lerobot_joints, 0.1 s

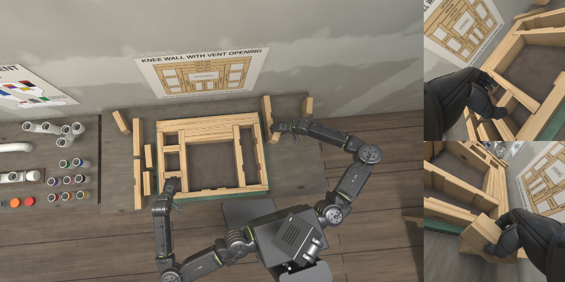R joints 103 58 -117 105 102 -41 -14, 510 -202 185, -5 -5 -100, 58 81 -7, 32, tips 12 16 104, 17 61 105, 3 61 105, -10 60 102, -23 59 92. L joints 111 107 -106 119 98 -62 -19, 383 421 249, 0 -1 -100, -88 48 0, 48, tips 13 -9 104, 18 -70 105, 3 -69 105, -10 -70 102, -23 -72 92. Torso joints 735. Base. Camera 322 238 1460, 19 -6 -98, -29 -96 0
{"right_j1.pos": 103.0, "right_j2.pos": 58.0, "right_j3.pos": -116.8, "right_j4.pos": 105.0, "right_j5.pos": 101.6, "right_j6.pos": -40.8, "right_j7.pos": -14.1, "right_grip.pos": 40, "right_thumb_x.pos": 12.1, "right_thumb_y.pos": 16.3, "right_thumb_z.pos": 104.5, "right_index_x.pos": 16.7, "right_index_y.pos": 60.8, "right_index_z.pos": 105.3, "right_middle_x.pos": 3.2, "right_middle_y.pos": 60.8, "right_middle_z.pos": 104.9, "right_ring_x.pos": -10.3, "right_ring_y.pos": 60.0, "right_ring_z.pos": 102.0, "right_little_x.pos": -23.1, "right_little_y.pos": 58.6, "right_little_z.pos": 91.7, "left_j1.pos": 111.2, "left_j2.pos": 107.1, "left_j3.pos": -105.8, "left_j4.pos": 118.6, "left_j5.pos": 98.3, "left_j6.pos": -61.5, "left_j7.pos": -18.7, "left_grip.pos": 60, "left_thumb_x.pos": 12.7, "left_thumb_y.pos": -9.1, "left_thumb_z.pos": 104.2, "left_index_x.pos": 17.9, "left_index_y.pos": -70.0, "left_index_z.pos": 105.5, "left_middle_x.pos": 3.2, "left_middle_y.pos": -69.3, "left_middle_z.pos": 105.1, "left_ring_x.pos": -10.3, "left_ring_y.pos": -69.9, "left_ring_z.pos": 102.3, "left_little_x.pos": -22.6, "left_little_y.pos": -71.5, "left_little_z.pos": 91.9, "t1.pos": 735.5, "forward.pos": 0.0, "left.pos": 0.0, "turn_left.pos": 0.0}

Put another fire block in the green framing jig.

{"right_j1.pos": 107.0, "right_j2.pos": 55.6, "right_j3.pos": -120.7, "right_j4.pos": 114.0, "right_j5.pos": 85.0, "right_j6.pos": -40.2, "right_j7.pos": 17.6, "right_grip.pos": 21, "right_thumb_x.pos": 12.1, "right_thumb_y.pos": 53.8, "right_thumb_z.pos": 88.7, "right_index_x.pos": 16.8, "right_index_y.pos": 38.9, "right_index_z.pos": 98.4, "right_middle_x.pos": 3.7, "right_middle_y.pos": 50.0, "right_middle_z.pos": 101.2, "right_ring_x.pos": -9.8, "right_ring_y.pos": 54.6, "right_ring_z.pos": 100.8, "right_little_x.pos": -22.9, "right_little_y.pos": 56.6, "right_little_z.pos": 91.4, "left_j1.pos": 111.2, "left_j2.pos": 107.1, "left_j3.pos": -105.8, "left_j4.pos": 118.6, "left_j5.pos": 98.3, "left_j6.pos": -61.5, "left_j7.pos": -18.7, "left_grip.pos": 60, "left_thumb_x.pos": 12.7, "left_thumb_y.pos": -9.2, "left_thumb_z.pos": 104.2, "left_index_x.pos": 17.4, "left_index_y.pos": -70.1, "left_index_z.pos": 105.4, "left_middle_x.pos": 3.2, "left_middle_y.pos": -69.8, "left_middle_z.pos": 105.1, "left_ring_x.pos": -10.2, "left_ring_y.pos": -70.6, "left_ring_z.pos": 102.2, "left_little_x.pos": -22.6, "left_little_y.pos": -71.5, "left_little_z.pos": 91.9, "t1.pos": 735.6, "forward.pos": 0.1, "left.pos": 0.0, "turn_left.pos": 0.0}
